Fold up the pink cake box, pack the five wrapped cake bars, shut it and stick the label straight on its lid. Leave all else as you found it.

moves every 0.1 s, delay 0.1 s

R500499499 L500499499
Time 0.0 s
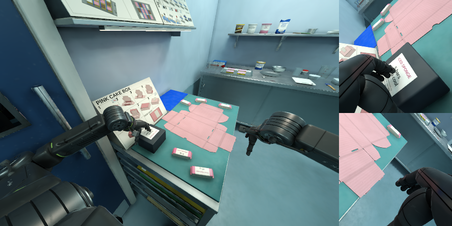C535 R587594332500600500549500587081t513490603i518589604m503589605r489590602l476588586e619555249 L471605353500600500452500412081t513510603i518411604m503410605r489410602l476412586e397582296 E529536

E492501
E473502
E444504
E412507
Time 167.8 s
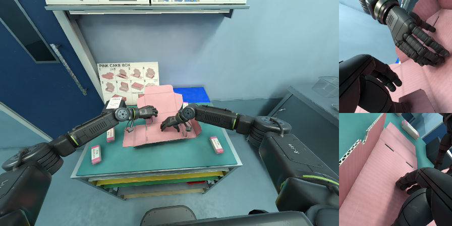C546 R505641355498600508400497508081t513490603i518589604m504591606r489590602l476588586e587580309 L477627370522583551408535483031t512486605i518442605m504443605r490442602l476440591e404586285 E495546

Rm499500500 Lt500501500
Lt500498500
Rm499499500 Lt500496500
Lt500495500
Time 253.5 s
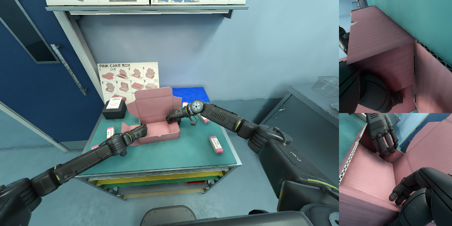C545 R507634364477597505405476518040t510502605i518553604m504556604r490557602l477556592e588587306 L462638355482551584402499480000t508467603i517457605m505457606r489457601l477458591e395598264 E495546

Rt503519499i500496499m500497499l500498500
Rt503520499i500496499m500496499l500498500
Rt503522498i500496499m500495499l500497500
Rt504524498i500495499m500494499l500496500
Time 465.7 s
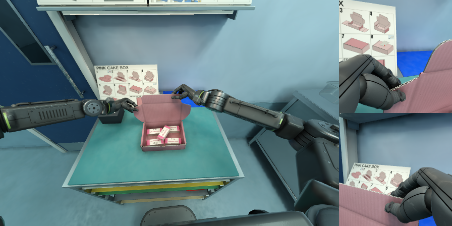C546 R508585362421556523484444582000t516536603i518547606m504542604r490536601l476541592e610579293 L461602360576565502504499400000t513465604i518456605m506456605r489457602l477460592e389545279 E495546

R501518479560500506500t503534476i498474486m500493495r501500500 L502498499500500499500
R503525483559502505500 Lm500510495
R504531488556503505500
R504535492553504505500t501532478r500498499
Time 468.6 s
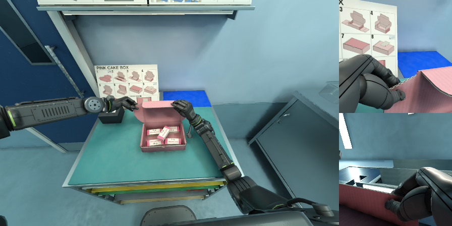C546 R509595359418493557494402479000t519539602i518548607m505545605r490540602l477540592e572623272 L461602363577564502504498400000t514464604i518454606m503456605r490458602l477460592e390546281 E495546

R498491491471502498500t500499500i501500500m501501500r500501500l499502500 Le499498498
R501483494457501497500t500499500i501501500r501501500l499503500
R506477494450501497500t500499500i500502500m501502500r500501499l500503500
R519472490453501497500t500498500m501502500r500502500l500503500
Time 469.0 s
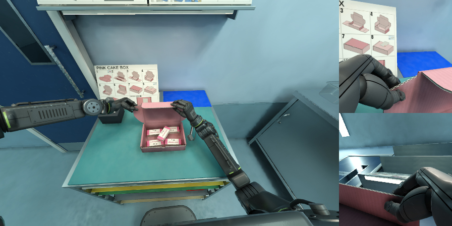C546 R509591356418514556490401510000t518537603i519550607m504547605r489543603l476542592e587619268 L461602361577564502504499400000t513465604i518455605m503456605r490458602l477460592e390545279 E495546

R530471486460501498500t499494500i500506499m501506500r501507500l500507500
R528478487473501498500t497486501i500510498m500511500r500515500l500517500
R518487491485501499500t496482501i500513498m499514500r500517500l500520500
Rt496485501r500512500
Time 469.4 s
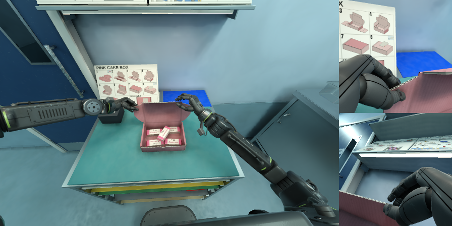C546 R516584353420537546488414549016t516528603i518557606m505555605r490553603l476554592e608602272 L461602361577564502504499400000t513465604i518455605m503456605r490458603l477460592e389545280 E495546

Rt497491501i500504500m499506500r500508500l501508499
Rl501503500
Rm499501500
R504500499499500500500
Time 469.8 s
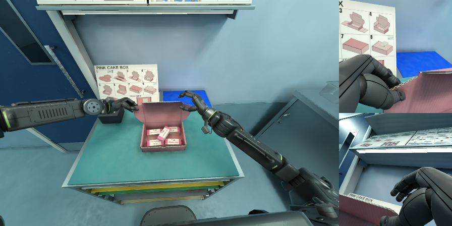C546 R517583352420539545488415552035t513516604i518564605m504563605r490563603l477565592e609601272 L461602361577564502504499400000t514465604i518455605m503456605r490458603l477460592e390545280 E495546

R523499500495500500500
R542499502488500499500
R544501507479499498500
R535504512472499498500
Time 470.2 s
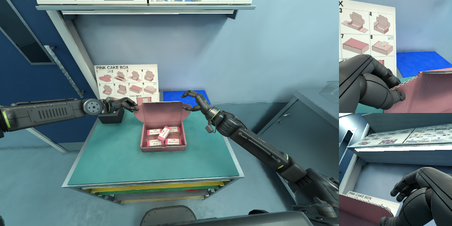C546 R525584353420543542488419558036t513515605i518564605m503564605r490564603l477566592e617592270 L461602361577564502504499400000t514465604i518455605m503456605r490458603l477460592e390545279 E495546

R524506515471500498500 Lt502465477i497527484
R518507515472501498500
R514507514473502497500
R513507512475502497500
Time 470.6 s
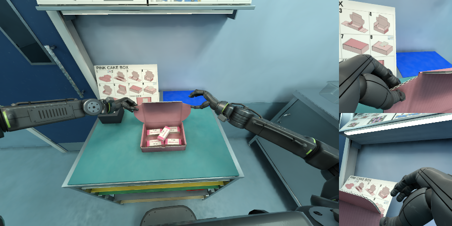C546 R531586357420553528485438577036t513515605i518564605m503564605r490564603l477566592e623575275 L461602361577564502504499400000t513465604i518455605m503456605r490458603l477460592e390545280 E495546

R512506512476501497500
R511506511477501497500
R511506512477501497500
R513507514476501497500
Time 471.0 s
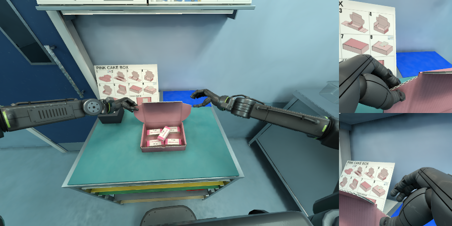C546 R534588360421560512485461591036t513515605i518564605m503564605r490564603l477566592e623556282 L461602361577564502504499400000t513465604i518455606m503456605r490458603l477460592e389545280 E495546

R512509515475502496500e469431528
R501519513475502495500e464451532
R487528509477502495500t500504500i500497500m500497500r500496500l500498500e462473535
R478531503484501497500t500506500i500491500m500491500r500494500l500492500e469492531
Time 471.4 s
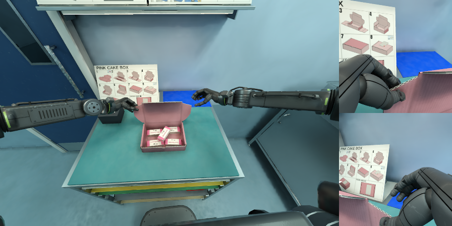C546 R536593364423563494485491598036t513515605i518564605m503563605r490564603l477566592e612534293 L461602361577564502504499400000t513465604i518455606m503456605r490458603l477460592e390545280 E495546

R476526499i500495500m500495500l500496500e480506523
R482517497t500505500i499495500m500495500r500494500l500496500e490512514
R488510497t500504500i499495500m500495500r500494500l500495500e495510508
R494505497t500504500i500495500r500494500e497507505
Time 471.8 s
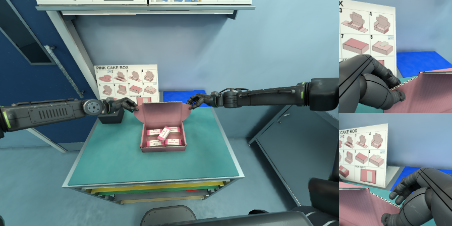C546 R530601365424564488485501599023t513521605i518557605m503557605r490558603l477560592e608535298 L461602360577564502504499400000t513465604i518455606m503456605r490458603l477460592e390545279 E495546

R497502498t500504500i500495500m500495500r500494499l500495500e498504503
Rt500505500i500495500m500495500r500494499l500494500e498501502 Li497527482
Rt499505500i500495500m500495500r500494500l500494500
Rt499505500i500494500m500495500l500494500
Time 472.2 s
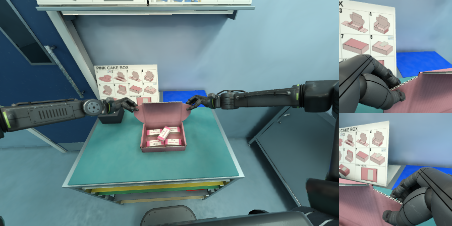C546 R528602365424564488486501599010t513527605i517550606m503550605r490549602l477552592e607536299 L461602360577564502504499400000t513465604i518456605m503456605r490458603l477460592e390545279 E495546

Rt500505500i500494500m500495500r500495500l500494500
Rt500505500i500494500m500495500r500495500l500494500
Rt500505500i500499500m500496500
Rt501509497i500493498m500498499r500496500l501495499
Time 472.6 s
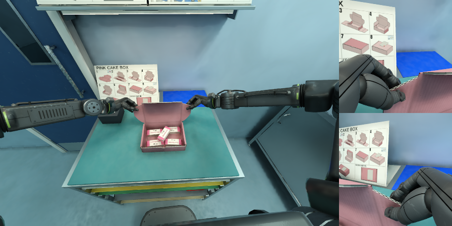C546 R528602365424564488486501599001t512531605i518545606m503544606r490543602l476545592e607536299 L461602360577564502504499400000t513465604i518456605m503456605r490458603l477460592e390545279 E495546

Rt503524488i499485493m501495496r500496500l501496499
Rt506536477i498478488m501491494r501494497
Rt506538475i497477487m501490494r501493496
Ri497476487r502493496 Le500505501
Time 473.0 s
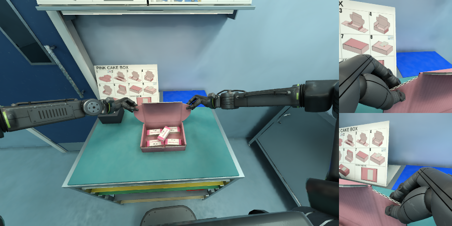C546 R528602365424564488486501599000t513534604i518544606m504543605r489541603l477540591e607536299 L461602360577564502504499400000t513465604i518456605m503456605r490458603l477460592e390545279 E495546

Rm500490494 L501499498e498511499
Le495521496
Rr501495497 Le493528494
Re498501502 L501499498e494533492
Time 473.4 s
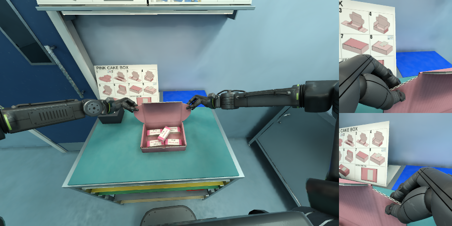C546 R528602365424564488486501599000t514534604i518544606m504543604r490541602l477540591e607536299 L461602360577564502504499400000t513465604i518456605m503456605r490458603l477460592e389547279 E495546

Le496537493
Le497538492
Le499540492
Le502541493
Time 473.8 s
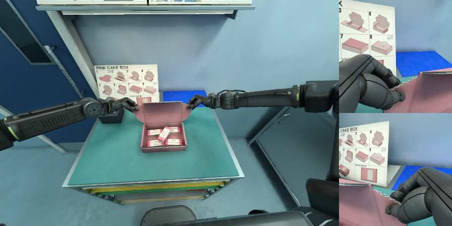C546 R528602365424564488486501599000t513534604i518544606m503543604r490541602l477540591e608536299 L461602360577564502504499400000t513465604i518456605m503456605r490458603l477460592e387560275 E495546

Le504542493
Rm501491495 Le507542494
Le510543494
Lt502465478e513545494
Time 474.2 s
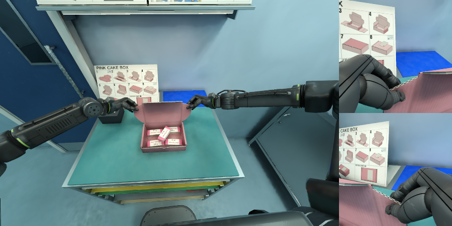C546 R528602365424564488486501599000t513534604i518544606m503543604r490541602l477540591e608536299 L461602360576565502504499400000t513465604i518456605m503456605r490458603l477460592e387570273 E495546

Le517546495
Le521548496
R499500498500503500500 L501500497500497499500e523546494
R498500494499516500500 L502500493500485498500e516539487
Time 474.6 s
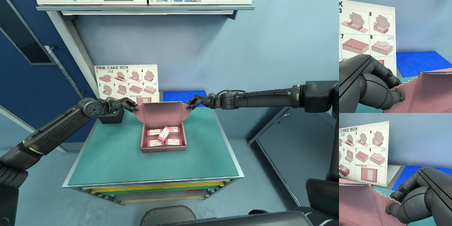C546 R528602365424564488486501599000t513534604i518544606m503543604r490541602l477540591e608537299 L461602360576565502504499400000t513465604i518456605m503456605r490458603l477460592e393587270 E495546

R497500489499531501500e526549482 L504500489500472496500e512535481
R498499486500542508500e527566478 L507499486502461489500e516540475
R499498485503548515500t504536476m501491496 L510498485506456483500e531553471
R497498486509551521500t505537475m501490495r500496498e500576493 L512498486511454479500
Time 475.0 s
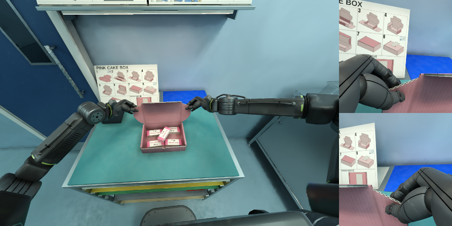C546 R527602363422562511516502599000t514535604i518544606m503543604r490541602l477540591e615553293 L461602359575561525533498406000t512465604i518456605m503456605r490457603l477460592e397599263 E495546

R495498487512550523500e486577501 L512498487514455479500t507463475i498522489m502511494r501507497
R494497488512541520500e480567505 L511498489513463484500
R495497490510530515500e478553506 L510497491510472488500i498523488l501501499
R495497492508522510500e479541505 L508497493508479492500
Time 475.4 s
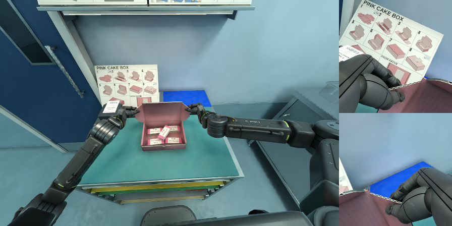C546 R526602360428544554561501580000t513534604i518543606m502543604r489542602l477540591e612573293 L463601356564543564571499429000t513466604i518456606m508456605r490457603l476460592e415617255 E495546

R492498492507518508500i498478488r501494497e477543502 L507498494507483494500
R490498493506516507500e471567486 L507498495506485494500
R491498494506515507500e460592466 L508499495506486495500i498520488m497510493r501506497l503502499
R498500495505515506500e458592456 L508499495505488495500
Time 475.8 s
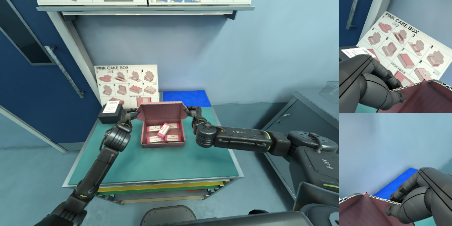C546 R524601359436535568573500568000t512533604i517543605m501543604r489542602l477541591e606584294 L463601355553536577582500443000t513466604i518457605m507457605r490457603l476460591e424622253 E495546

R504502497503512504500e468565463
R506502498e481535477 L507499498t506461474i498521488m497512494r500505498l502500500
hold
Ri498480489
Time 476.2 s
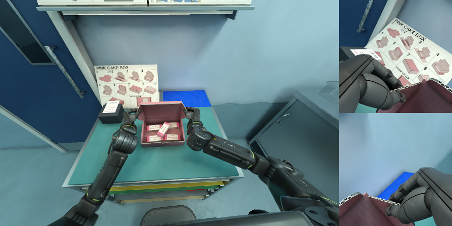C546 R524601358444531577581500558000t512533604i517542605m501543604r489543602l477541592e596607282 L465601355546531583588499452000t512466604i518457605m506456605r489457602l477459592e432625251 E495546

Lt506461474i498520489m499510495r501506497
R500499499 L501499499501500499500
hold
Lm497512493
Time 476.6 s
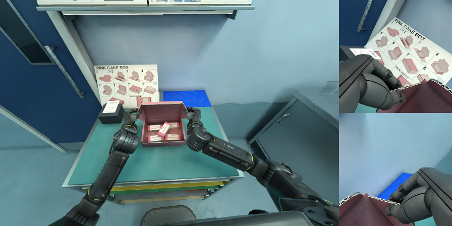C546 R525601358445530578582500558000t512533604i518542605m501543604r489543602l477541592e596607282 L465601355546531583588499452000t512466604i518457605m507456605r489457602l477459592e432625251 E495546

hold
hold
Lm500509495
R499499500
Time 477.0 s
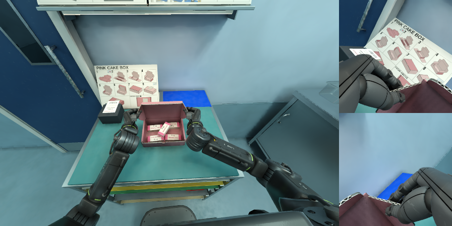C546 R525601358445530578582500558000t512533604i518542605m501543604r489543602l477541592e595607282 L465601355546530583588499452000t512466604i518457605m504456605r489457602l477459592e432625251 E495546

L499499499
hold
Rt507539474l500498499
L500499499m499510494
